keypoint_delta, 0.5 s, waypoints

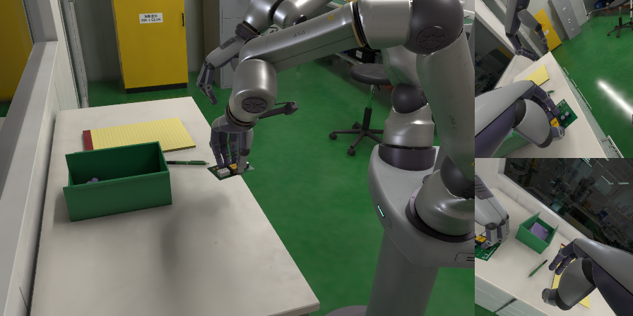R -33 388 1006, 1 100 0, -96 1 -26, 38, tips 16 25 137, 25 79 138, 6 79 138, -14 79 134. L -3 470 809, 0 100 0, 41 0 -91, 20, tips 18 -32 137, 24 -70 138, 5 -68 138, -13 -66 134. Camera 568, 0 49 87, 100 0 0

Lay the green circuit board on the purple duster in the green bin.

R501500500502501500494500498t500500500i500500500m500500500r500500500 L427455504501501518498501482t500487496i499507498m500506498r500502499
